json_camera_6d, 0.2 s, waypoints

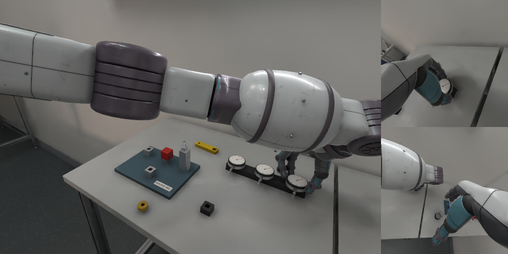R 246 57 203, 0 89 45, 81 -27 53, 119, tips 21 -13 152, 30 130 154, 6 130 155. L 307 149 582, 0 89 45, 38 42 -83, 50, tips 21 -22 153, 30 -92 155, 6 -93 155. Camera 439, 0 -89 -45
{"right": {"position": [0.246, 0.057, 0.203], "rotation": [-0.592, -0.364, 0.719, 0.806, -0.266, 0.529], "gripper": 0.119, "thumb": [0.021, -0.013, 0.152], "index": [0.030, 0.130, 0.154], "middle": [0.006, 0.130, 0.155]}, "left": {"position": [0.307, 0.149, 0.582], "rotation": [0.926, -0.168, 0.339, 0.378, 0.418, -0.826], "gripper": 0.050, "thumb": [0.021, -0.022, 0.153], "index": [0.030, -0.092, 0.155], "middle": [0.006, -0.093, 0.155]}}

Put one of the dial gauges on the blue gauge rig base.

{"right": {"position": [0.247, 0.057, 0.203], "rotation": [-0.592, -0.364, 0.719, 0.806, -0.265, 0.529], "gripper": 0.119, "thumb": [0.021, -0.013, 0.152], "index": [0.030, 0.130, 0.154], "middle": [0.006, 0.130, 0.155]}, "left": {"position": [0.308, 0.149, 0.582], "rotation": [0.926, -0.167, 0.339, 0.378, 0.417, -0.827], "gripper": 0.033, "thumb": [0.023, -0.043, 0.148], "index": [0.029, -0.081, 0.152], "middle": [0.006, -0.088, 0.153]}}
